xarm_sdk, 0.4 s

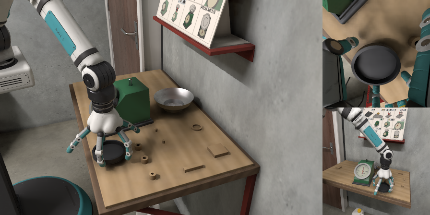R 287 -514 39, 0 0 -100, -8 -100 0, 117, tips 0 -68 147, 112 -37 129, 41 56 147, -36 50 147, -112 -36 129. Base. Camera 55 -1219 604, 45 74 -50, 85 -52 -1
arm.set_servo_cartesian([286.6, -514.0, 38.9, 179.9, -0.2, -4.7])
arm.set_gripper_position(630)
arm.move_thumb(0.0, -68.5, 146.7)
arm.move_index(112.4, -36.5, 129.3)
arm.move_middle(41.0, 56.1, 147.0)
arm.move_ring(-36.4, 50.1, 146.6)
arm.move_little(-112.4, -36.4, 129.1)
base.move(0.0, 0.0, 0.0)

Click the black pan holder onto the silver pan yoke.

arm.set_servo_cartesian([286.6, -513.9, 39.0, 179.9, -0.3, -4.7])
arm.set_gripper_position(567)
arm.move_thumb(0.0, -62.8, 146.7)
arm.move_index(111.6, -36.4, 129.2)
arm.move_middle(37.3, 51.5, 147.0)
arm.move_ring(-31.8, 43.9, 146.6)
arm.move_little(-112.4, -36.9, 128.9)
base.move(0.0, 0.1, 0.0)
